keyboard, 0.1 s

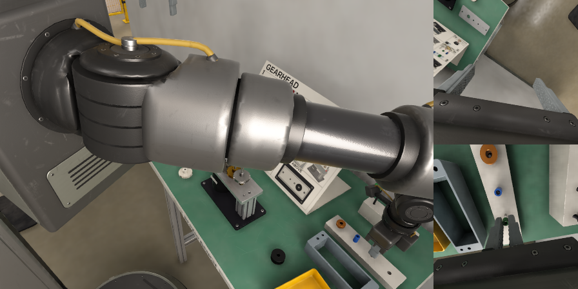R 390 679 352, 0 100 0, 85 0 53, 11. L -178 298 928, 0 100 0, -83 0 55, 110. Base. Camera 1554, 0 68 73, 100 0 0

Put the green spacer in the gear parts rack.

R> f2 w1 x3
